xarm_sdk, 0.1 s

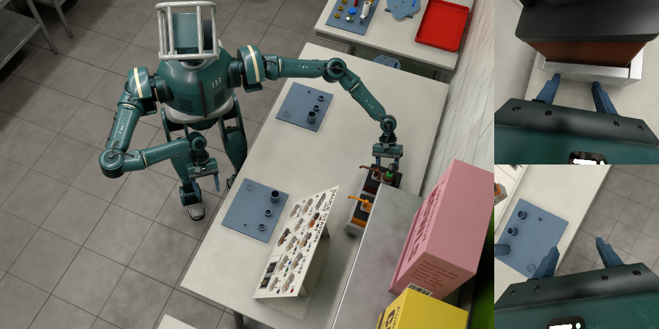R 405 -57 126, 53 0 -85, 1 -100 1, 70. L 475 672 42, 66 -12 -74, -57 -72 -39, 60. Base. Camera 1237 -89 1679, -50 11 -86, 25 97 -2
right.set_servo_cartesian([405.1, -57.3, 126.2, 179.5, -32.0, 0.7])
right.set_gripper_position(540)
left.set_servo_cartesian([475.0, 671.7, 42.3, -151.9, -33.1, -54.8])
left.set_gripper_position(462)
base.move(0.0, 0.0, 0.0)

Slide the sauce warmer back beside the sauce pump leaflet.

right.set_servo_cartesian([406.9, -58.2, 125.0, 179.7, -31.9, 0.7])
left.set_servo_cartesian([497.3, 650.3, 43.1, -151.6, -35.4, -55.8])
